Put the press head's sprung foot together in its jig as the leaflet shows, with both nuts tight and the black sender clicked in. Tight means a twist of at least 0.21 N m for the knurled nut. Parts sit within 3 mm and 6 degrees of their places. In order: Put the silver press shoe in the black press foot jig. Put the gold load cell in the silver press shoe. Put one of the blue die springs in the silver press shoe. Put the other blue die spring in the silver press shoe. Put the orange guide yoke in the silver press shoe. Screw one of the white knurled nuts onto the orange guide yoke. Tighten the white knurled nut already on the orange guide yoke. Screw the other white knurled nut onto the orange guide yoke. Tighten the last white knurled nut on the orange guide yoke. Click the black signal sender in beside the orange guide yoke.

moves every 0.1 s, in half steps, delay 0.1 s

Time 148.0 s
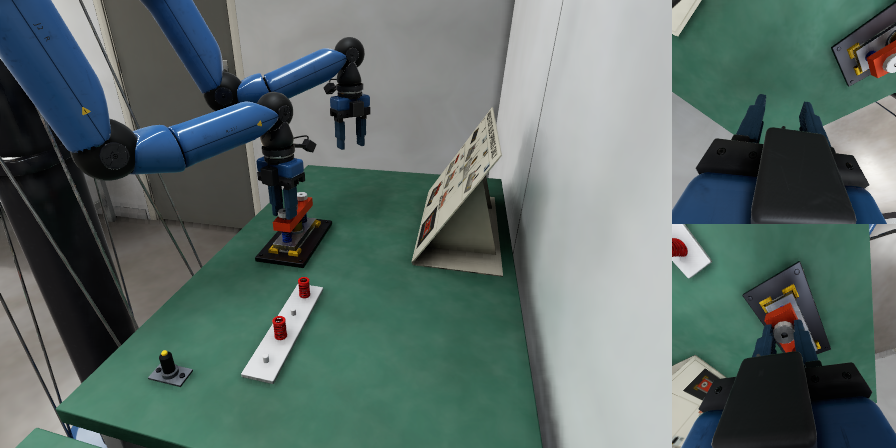C528 R464606465500600500416500554029e404549413 L504585527500600500410500456050e427545512

hold
R498498499500500500515
R498498499500500500510
hold
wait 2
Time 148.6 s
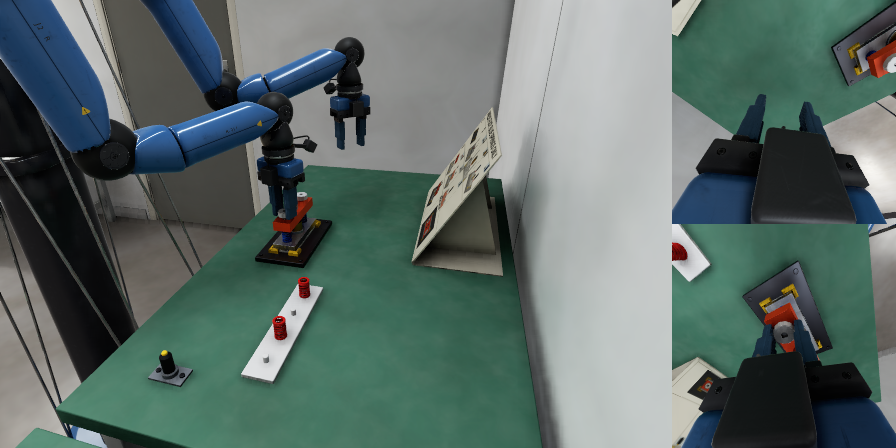C528 R464606465500600500418500557035e403549413 L504585527500600500410500456050e427545512

hold
R500500500500496500500
R500498500500476500500
R500498500500452500500
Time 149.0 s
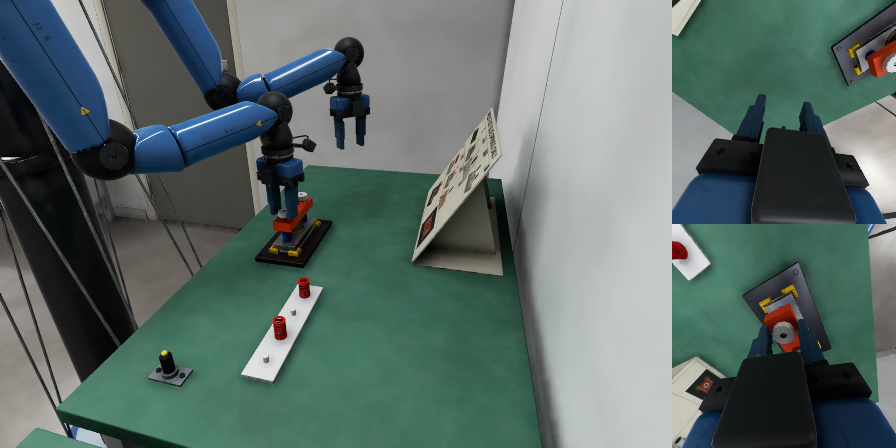C528 R464606465500600500417500556039e403549413 L504585527500600500410500456050e427545512

R500500500500428500500
R500500500500410500500
R500500500500402500500
R500500500500400500500
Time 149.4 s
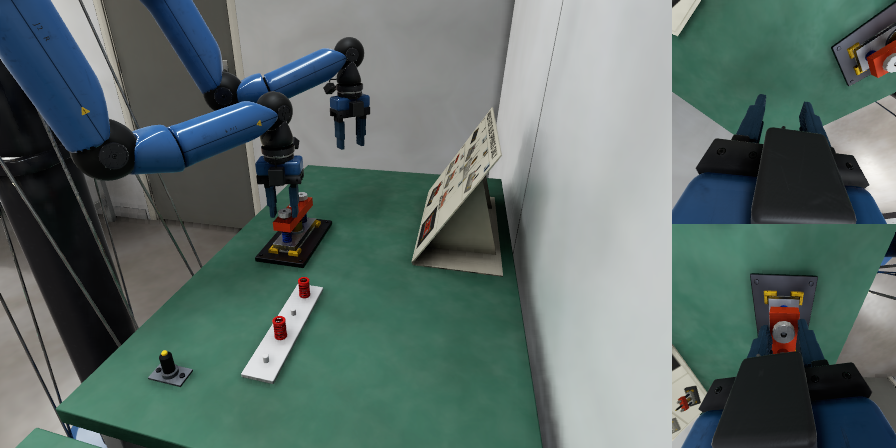C528 R464606465500600500400500497039e403549413 L504585527500600500410500456050e427545512

R500498500500400500500
R500498500500398500500
R498500499500400500500
R498500499500400500500
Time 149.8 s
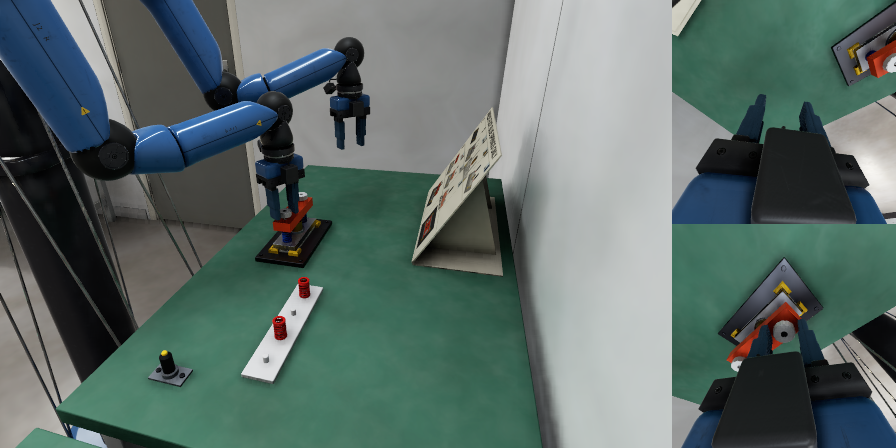C528 R464606465500600500431500428039e403549413 L504585527500600500410500456050e427545512

R500500500500400500500
R502500501500400500500
R502498501498400499500
R500498500498400499500
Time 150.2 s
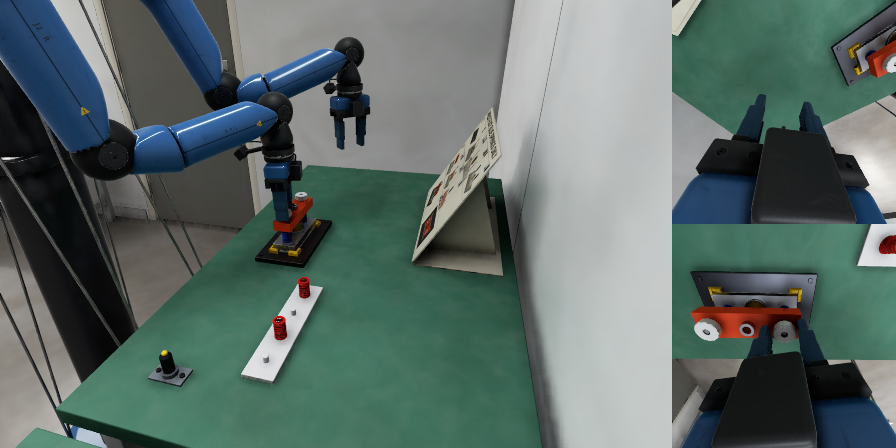C528 R464606465500600500501500400039e403549413 L504585527500600500410500456050e427545512

R500500500500400500500
R500500500499400502500
R498500499499400502500
R500498500500398500500
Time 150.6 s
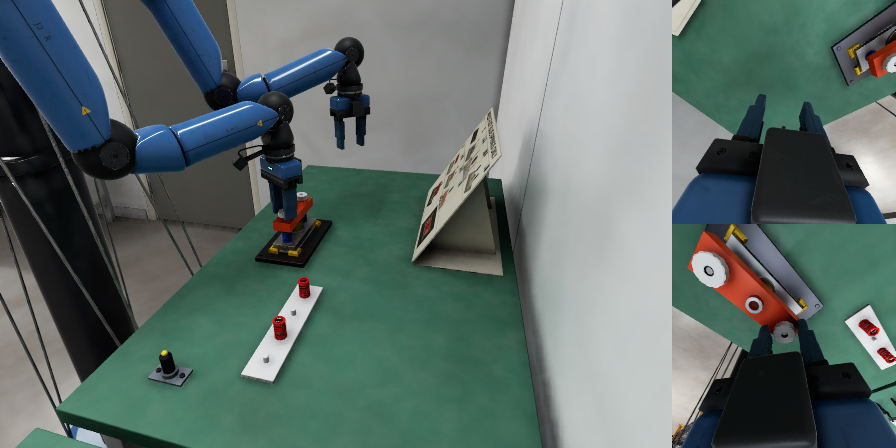C528 R464606465500600500570500429039e404549413 L504585527500600500410500456050e427545512

R500498500500400500500
R500500500500400500500
R498500499500400500500
R498500499500400500500
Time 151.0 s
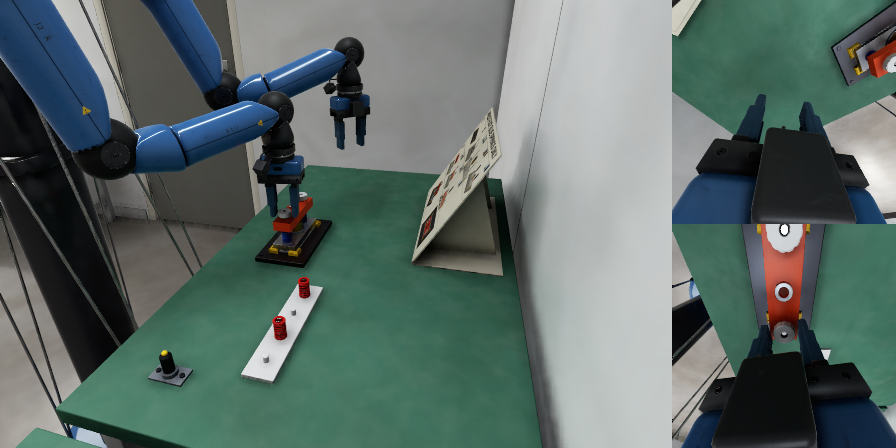C528 R464606465500600500600500499039e404549413 L504585527500600500410500456050e427545512

R500500500500400500500
R500500500500400500500
R500500500500400500500
R500500500500400500500
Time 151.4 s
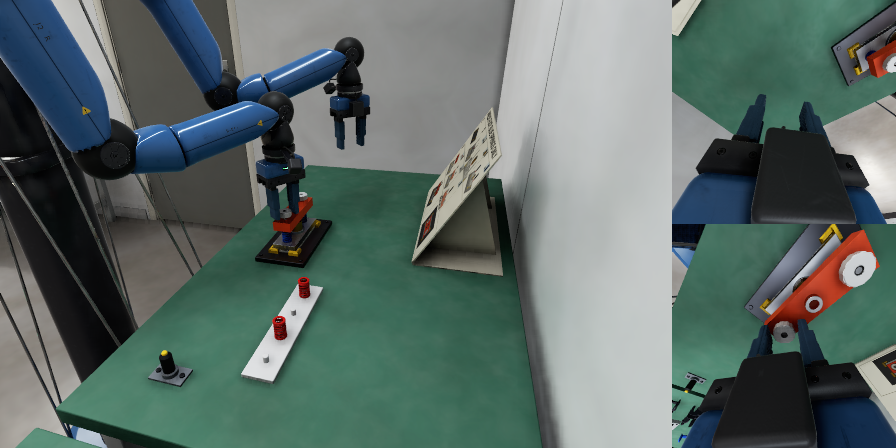C528 R464606465500600500572500569039e404549413 L504585527500600500410500456050e427545512

R500498500500400500500
R498498499500398500500
R497498501500400500500
R497500501500406500500
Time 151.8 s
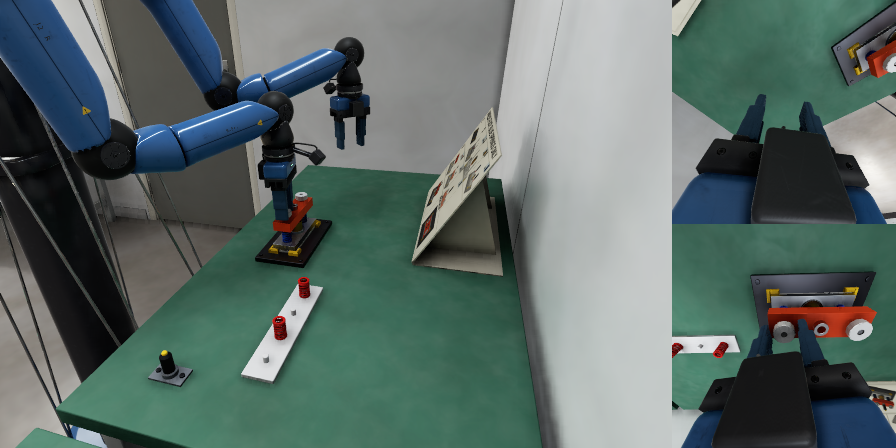C528 R464605465500600500513500599039e404549413 L504585527500600500410500456050e427545512

R500500500500430500500
R500502500500460500500
R500502500500484500500
R500500500
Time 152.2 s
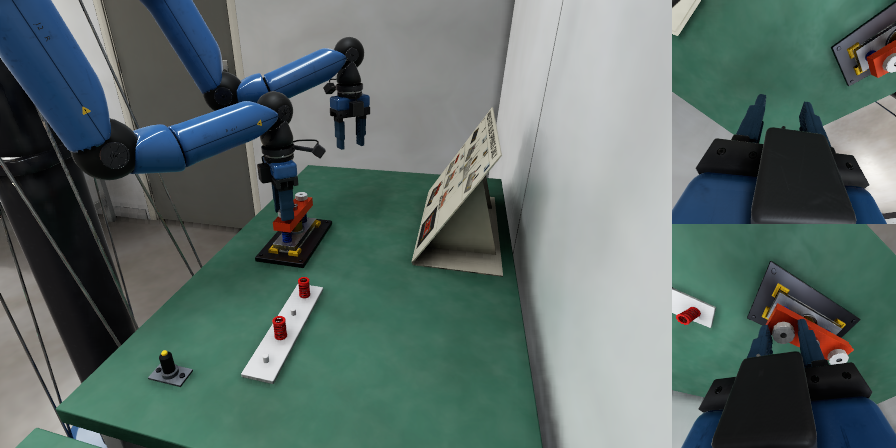C528 R464606465500600499459501591039e404549413 L504585527500600500410500456050e427545512

hold
hold
R500500500500500500461
hold
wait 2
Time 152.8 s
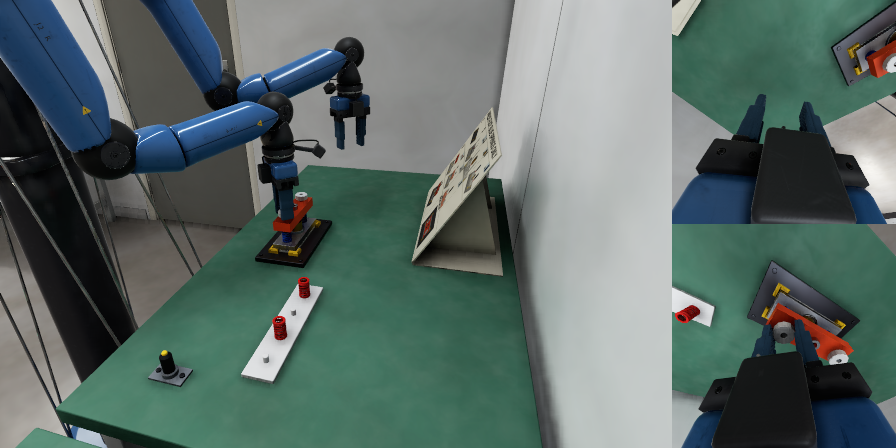C528 R464606465500600499459501591029e404549413 L504585527500600500410500456050e427545512

hold
hold
R497498501502512501500
R500498500502534501500
R500498500500560500500
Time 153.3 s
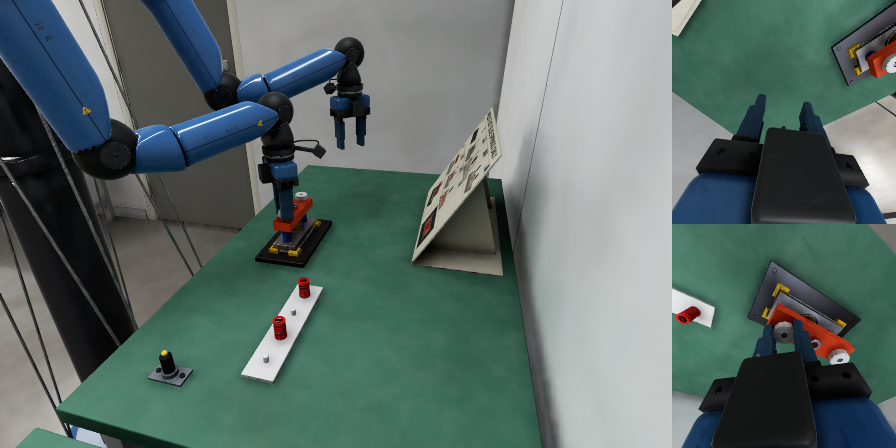C528 R464606465500600500462500593028e404549413 L504585527500600500410500456050e427545512

R500498500501584498500
R500500500501596498500
R500500500500598500500
R500500500500600500500
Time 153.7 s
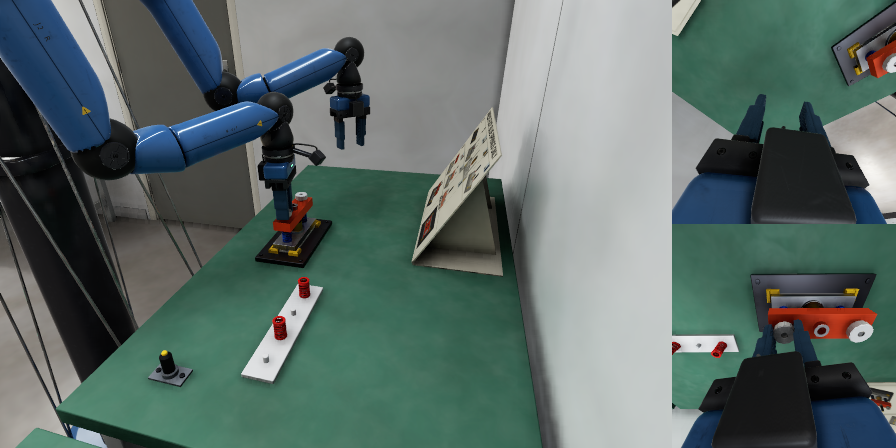C528 R464606465500600500520500598028e404549413 L504585527500600500410500456050e427545512

R500500500500600500500
R501500498500600500500
R501500498500600500500
R501500498501600498500
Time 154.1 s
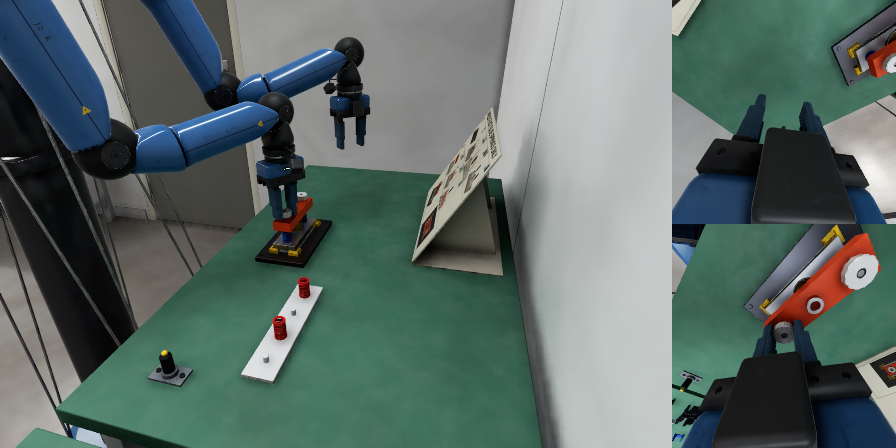C528 R464606465500600500577500564028e404549413 L504585527500600500410500456050e427545512

R500500500501600498500
R498500499500600500500
R498500499500600500500
R496500498500600500500
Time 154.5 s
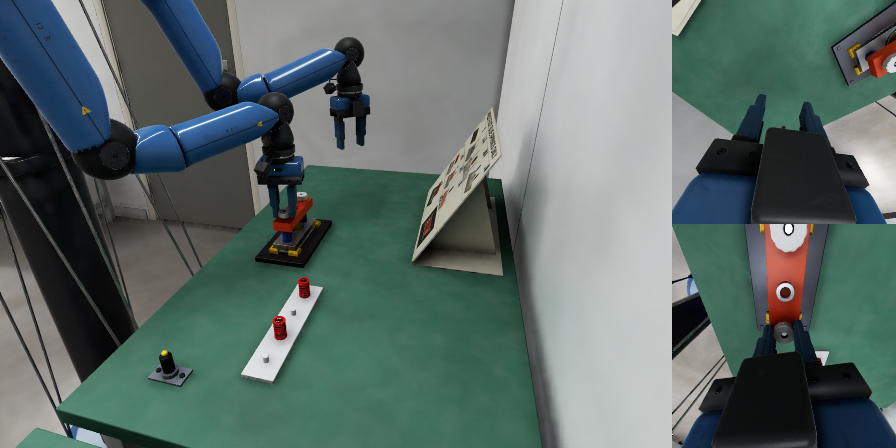C528 R464606465500600500598500483028e404549413 L504585527500600500410500456050e427545512

R498500499500598500500
R498500499500598500500
R497498501500600500500
R497498501500600500500
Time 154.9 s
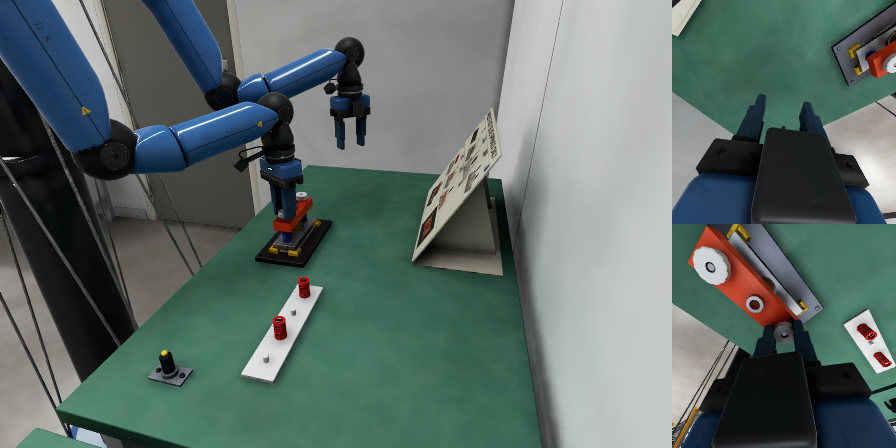C528 R464606465500600500559500419028e404549413 L504585527500600500410500456050e427545512

R497498501500600500500
R498498499500600500500
R498498499500600500500
R498498499500600500500
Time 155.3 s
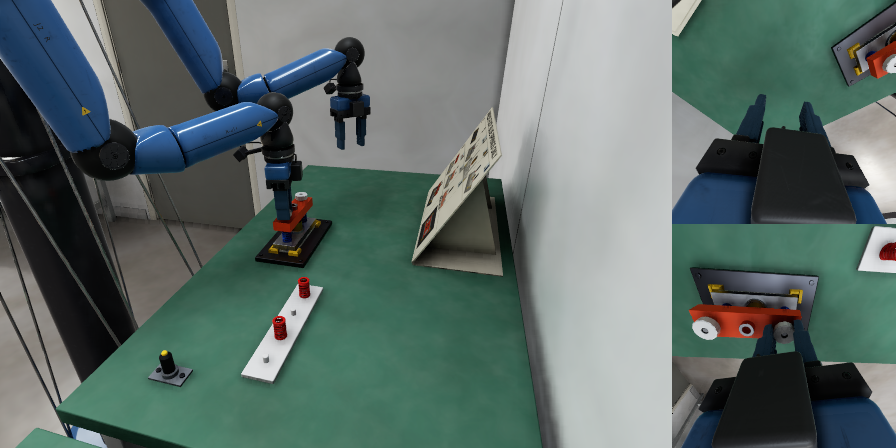C528 R464606465500600500486500401028e403549413 L504585527500600500410500456050e427545512

R498498499500600500500
R498498499500600500500
R498496499500600500500
R500496500500600500500
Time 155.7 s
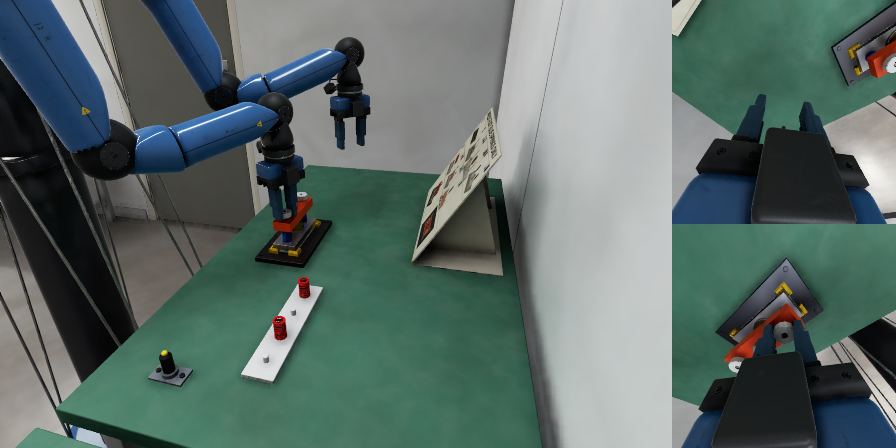C528 R464606465500600500421500439028e404549413 L504585527500600500410500456050e427545512

R500496500500600500500
R499498502500598500500
R499498502500600500500
R499498502500586500500
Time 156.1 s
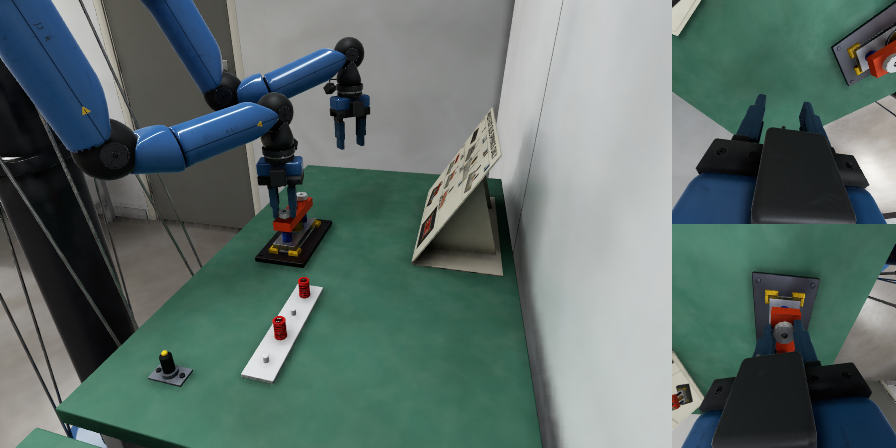C528 R464606465500600500401500511028e404549413 L504585527500600500410500456050e427545512

R499498502500560500500
R499498502500534500500 L499500502
hold
hold
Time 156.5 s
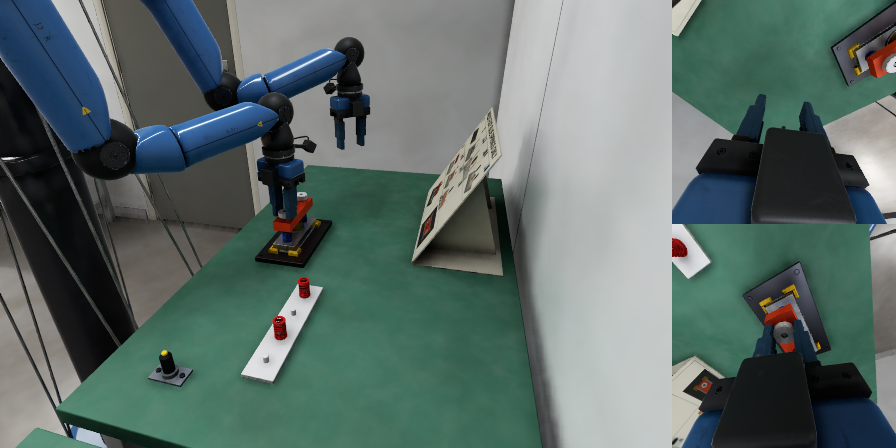C528 R464606465500600500416500555028e404549413 L504585527500600500410500456050e427545512

hold
R499498502500500500515
R499498502500500500511
hold
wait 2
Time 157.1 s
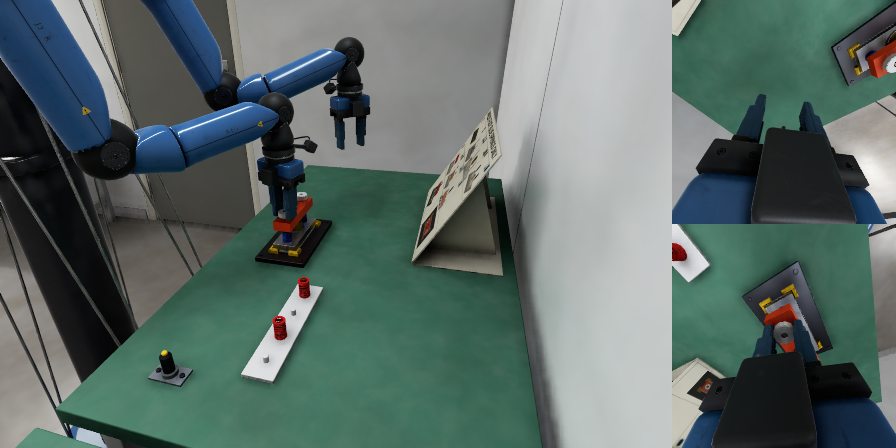C528 R464606465500600500418500557034e404549413 L504585527500600500410500456050e427545512

hold
R501500498500486500500
R499500497500464500500
R498498499500440500500
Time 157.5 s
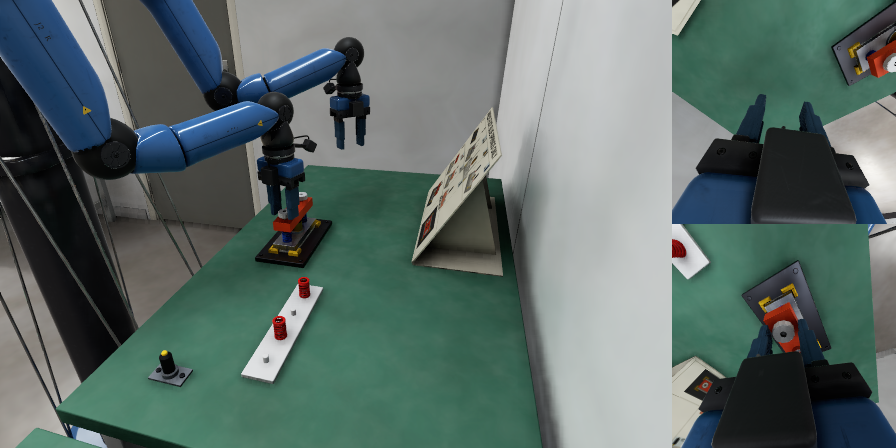C528 R464606466500600500415500553039e404549413 L504585527500600500410500456050e427545512

R498500499500418500500
R498500499500404500500
R500498500500400500500
R500498500500400500500
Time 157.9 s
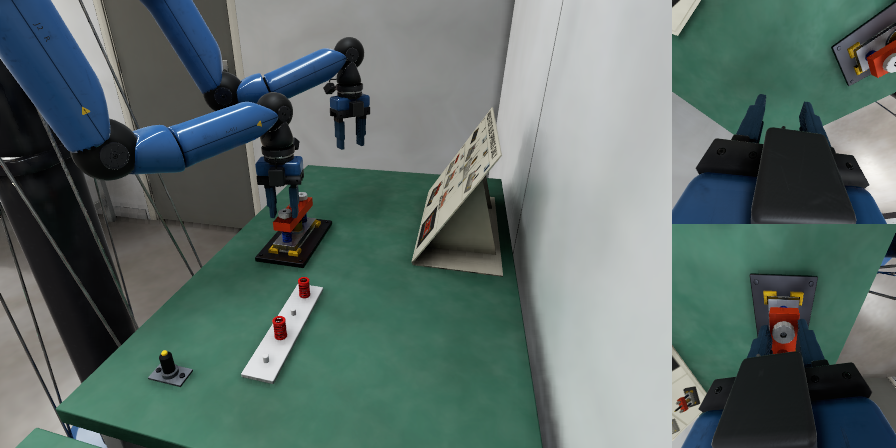C528 R464606465500600500400500507039e403549413 L504585527500600500410500456050e427545512

R500500500500400500500
R500500500500400500500
R501500503500400500500
R501500503500400500500
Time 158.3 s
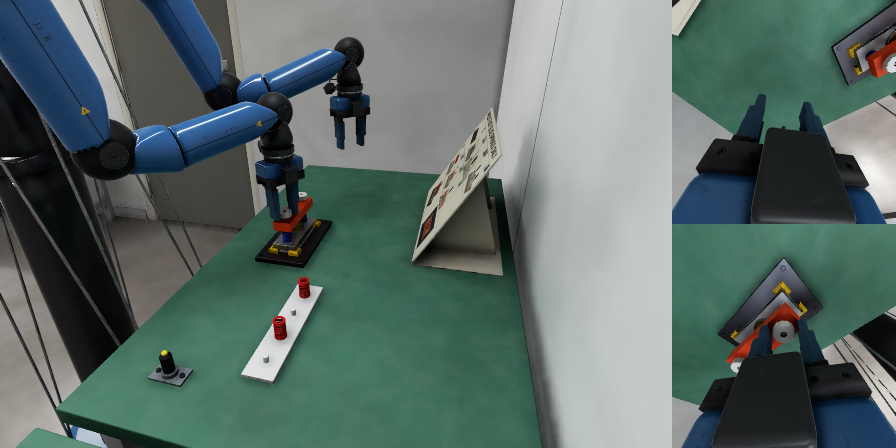C528 R464606465500600500424500435039e403549413 L504585527500600500410500456050e427545512

R500498500500400500500
R501498498500400500500
R501500498499400502500
R498500499500398500500
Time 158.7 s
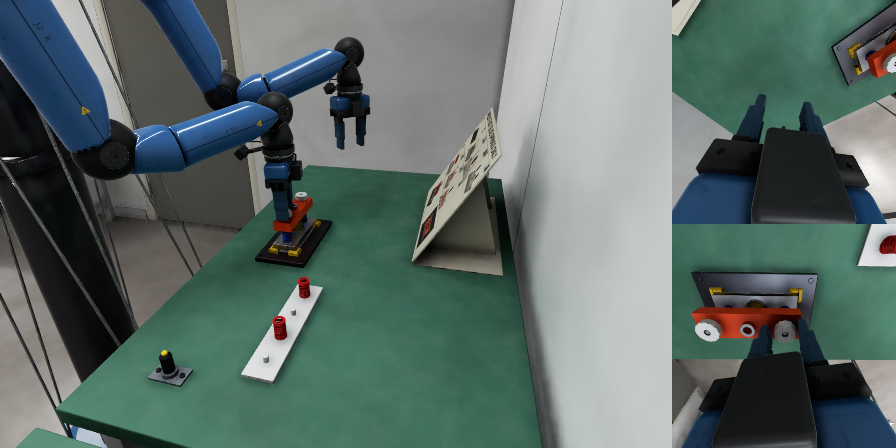C528 R464606465500600500500500400039e404549413 L504585527500600500410500456050e427545512

R498500499500400500500
R498500499498400499500
R500498500500400500500
R501500498500400500500
